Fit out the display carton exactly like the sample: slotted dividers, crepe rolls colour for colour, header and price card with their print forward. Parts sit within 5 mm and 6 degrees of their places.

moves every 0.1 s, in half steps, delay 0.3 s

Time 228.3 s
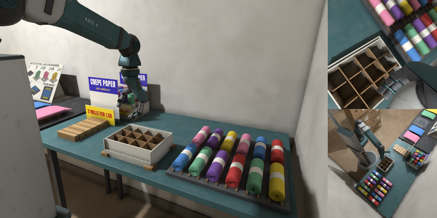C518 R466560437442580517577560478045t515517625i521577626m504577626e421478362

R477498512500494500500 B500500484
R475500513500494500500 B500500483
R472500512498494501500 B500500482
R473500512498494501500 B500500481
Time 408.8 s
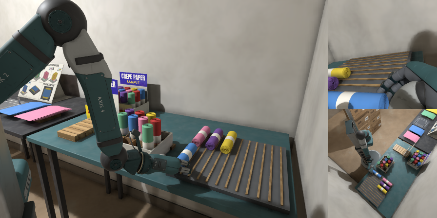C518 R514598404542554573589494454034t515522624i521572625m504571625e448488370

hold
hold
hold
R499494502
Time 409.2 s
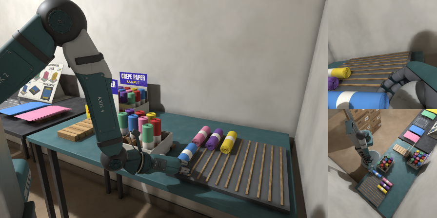C518 R514598404542554573589494454033t515523624i521572625m504571625e448488370

R499486502
R500478500
R500474500
R500472500
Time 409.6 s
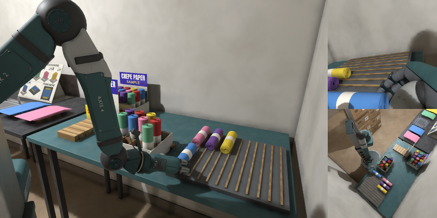C518 R514598404541554573589494454033t515523624i522571625m504570625e448488370

R500472500
R502470501
R502474501
R500484500
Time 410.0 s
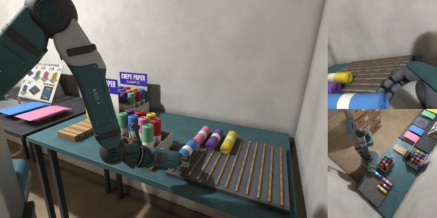C518 R514592404541554573589494454033t515523624i522571625m504570625e444484369

Rt502517496i499488497m501495499
R500498500
hold
R499498502
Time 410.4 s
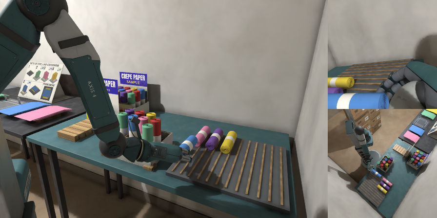C518 R514588404542554573589494454033t515523624i522571625m504570625e440481367

R498488503498498499500
R498474508494496499500
R496458511489492498500
R494444515486490496500
R493428519480486495500
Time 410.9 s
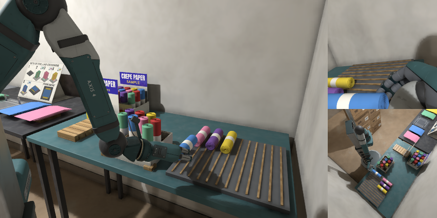C518 R514587404541555573589494454033t515523624i521571625m504571625e439480367

R491416523477484496500
R489406526474482497500
R488402528472480496500
R490408529472478493500
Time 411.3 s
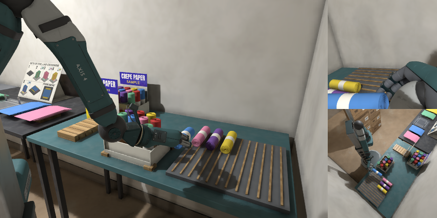C518 R513576407538561570591487462033t515523624i521571625m504571625e428473364

R491420527472478493500
R491432527472478493500
R491440527472478493500
R492446525472478493500
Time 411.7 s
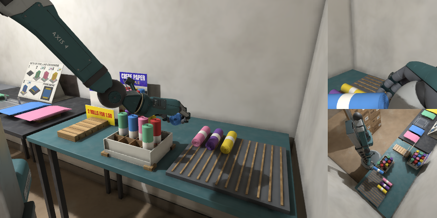C518 R511557412531573561595478478033t515523624i521571625m504571625e410465358

R492452525472478493500
R493458524472478493500
R494462522472478493500
R493466524473476491500
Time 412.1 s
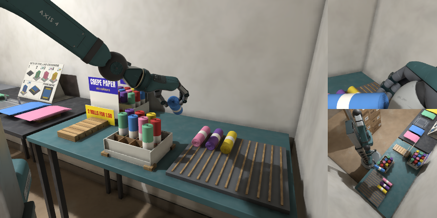C518 R509545416527583549596470499033t515523624i521571625m504570625e402463355

R490470524473476491500
R491474523475476492500
R491476523475476492500
R491478523475476492500
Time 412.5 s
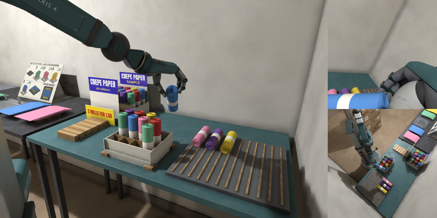C518 R508537420525591535592467521033t515523624i521571625m504570625e399463355

R491480523476476490500
R491482523476476490500
R491482520476474490500
R491484520476474490500
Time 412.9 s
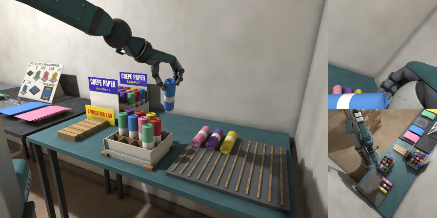C518 R506532424525594521585468543033t515523624i521571625m504570625e399463355

R490484522476474490500
R490486524476474490500
R489486523477474491500
R486488524477474491500
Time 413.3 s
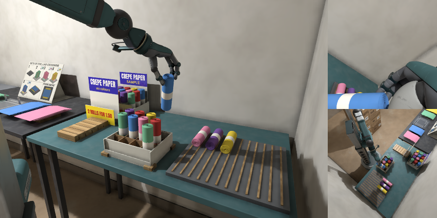C518 R505528428530595508573472563033t515523624i521571625m504570625e399463356

R485488526477472491500
R485492530478472490500
R485498533478472490500
R485504538480472491500t503517496
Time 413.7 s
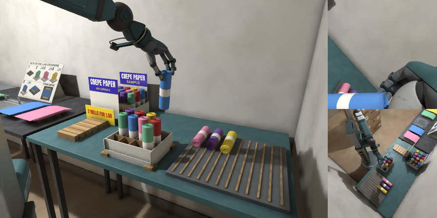C518 R503525432536593497558480579033t515523624i521571625m504570625e400463357

R484510539482472492500
R484518535486476492500
R487526527490482494500
R491536516493488496500
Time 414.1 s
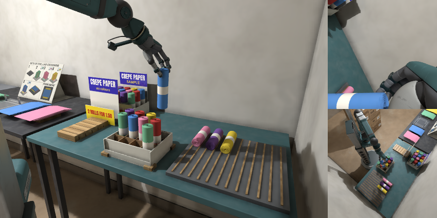C518 R500525438544589491539490592033t515523624i521571625m504570625e402464360

R495546509
R497560505
R499572502
R501572503
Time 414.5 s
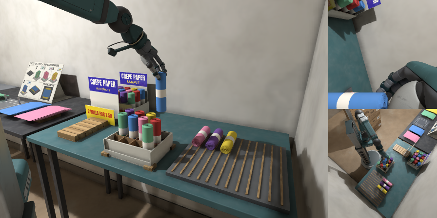C518 R498530444549586489526497597033t516523624i521571625m504570625e404465362

R501564503
R499548502
R498532499
R498516499
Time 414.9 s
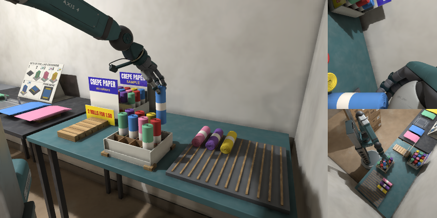C518 R498544444549586489525498597033t516523624i521571625m504570625e407466365

hold
hold
Rt500517496
hold
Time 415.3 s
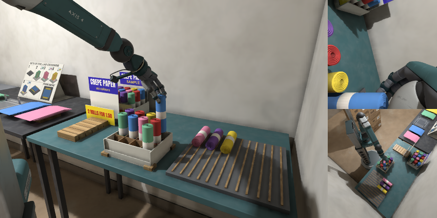C518 R498551444550586490525497597033t516523624i521571625m504570625e409467367

R503500502497498501500
R505502503496498502500
R507504504495498504500
R509504505494498503500
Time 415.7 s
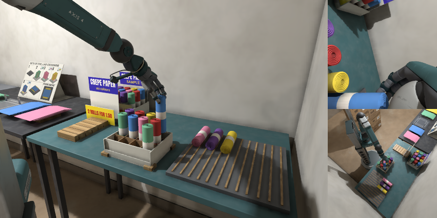C518 R498551444550586489525498597033t515523624i521571625m504570625e409467367

R509506505494498503500
R505508503
R502510501
R500510500
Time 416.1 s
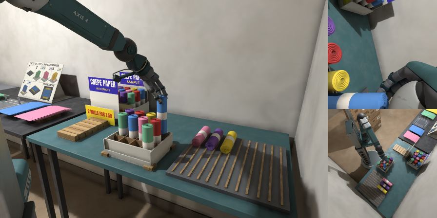C518 R499552445548587486523502597033t515523624i521571625m504570625e411467369

R500510500
R500512500
R500512500
R500512500
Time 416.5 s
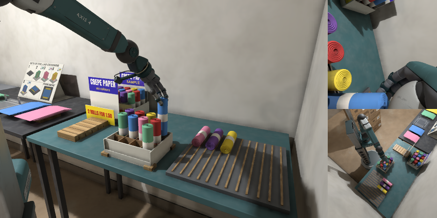C518 R500554446547587486523503597033t515523624i521571625m504570625e413468370

R500512500
R500512500
R500512500
R500510500
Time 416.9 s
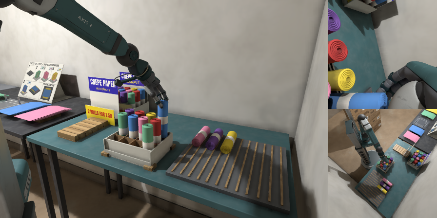C518 R500557445547587486523503597033t515523624i521571625m504570625e413469371

R500510500
R500512500
R500512500
R500512500
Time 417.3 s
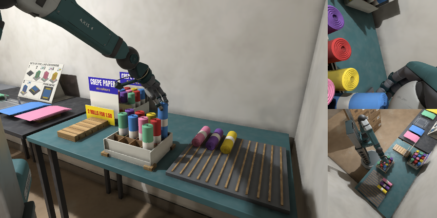C518 R500559446547587486523503597033t515523624i521571625m504570625e414469372

R500512500
R500512500
R500512500
R500510500
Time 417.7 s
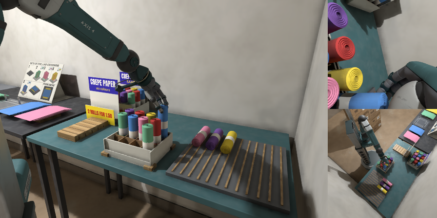C518 R500562445547587486523503597033t515523624i521571625m504570625e415469373

R500510500
R500512500
R500512500
R498508499
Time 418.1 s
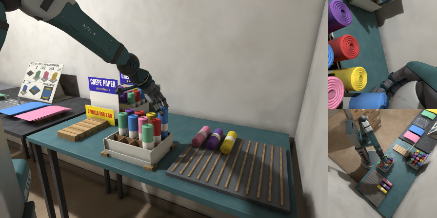C518 R500564446547587486523503597033t515523624i521571625m504570625e416470373

hold
hold
hold
Rt501513497i500491498m500496499
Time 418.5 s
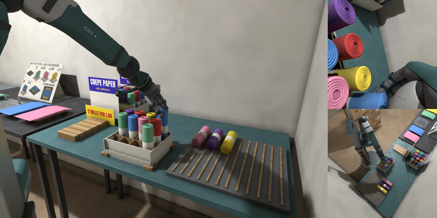C518 R500567445547587486523503597033t515523624i521571625m504570625e417470374

R499504502t501510498i500493498m500497499
R499506502t501508499i500494499m500498499
R501508503t501507499i500495499
R501506503t500506499
R499504502i500496499m500499500
R498504499t500506499
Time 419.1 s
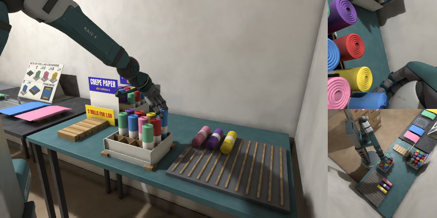C518 R500567446547587486523503597034t515522625i522571625m504570625e417471374

hold
R500500500t500505499
hold
hold
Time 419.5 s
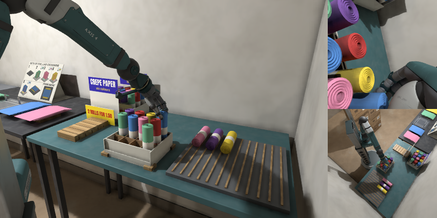C518 R500568446547587486523503597034t515522625i522572625m504571625e417471375

Rt500503500i500498500m500499500
R500500500t500501500i500499500m500499500
Rt500498500i500502500m500502500
Rt500496500i500504500m500504500
Ri500504500m500505500
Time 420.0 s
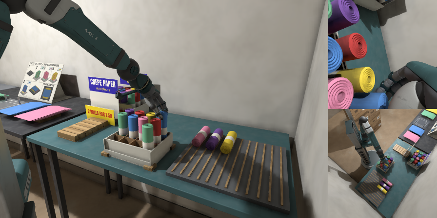C518 R500569446547587486523503597035t515521625i522572625m504571625e417471375

Rt500497500i500502500
hold
hold
R500498500
